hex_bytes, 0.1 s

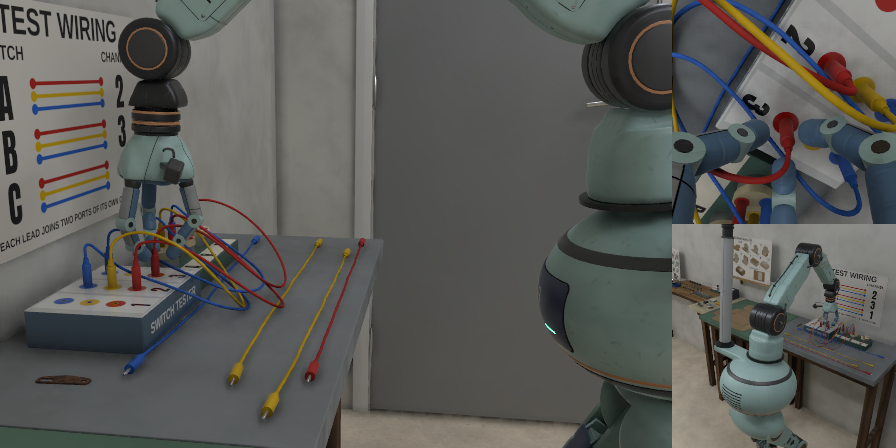R -233 225 872, -5 100 0, -100 -5 5, 24, tips 0 -20 146, 18 10 146, -18 10 146. Base. Camera 308, 0 22 98, 100 0 0

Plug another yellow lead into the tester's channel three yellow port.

8008047D3800800800D2D800800800800800800800800800800800800
